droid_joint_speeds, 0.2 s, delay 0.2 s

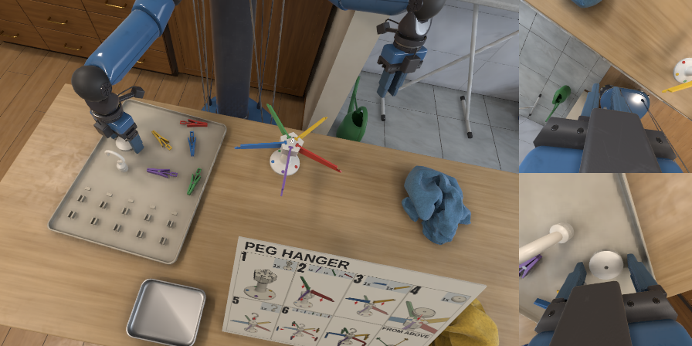R joints 36 -5 93 0 -89 9, 342 -405 838, 0 0 -100, -71 -71 0, 78. L joints 20 -6 122 5 -102 -19, 415 320 992, 25 0 -97, 0 -100 0, 24. Torso joints 806. Camera 852 -205 1556, -41 19 -89, 24 97 9

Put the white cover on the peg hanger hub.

[0.00, 0.00, 0.00, 0.00, 0.00, 0.00, 0.60, 0.00, 0.00, 0.00, 0.00, 0.00, 0.00, 0.75, 0.000]
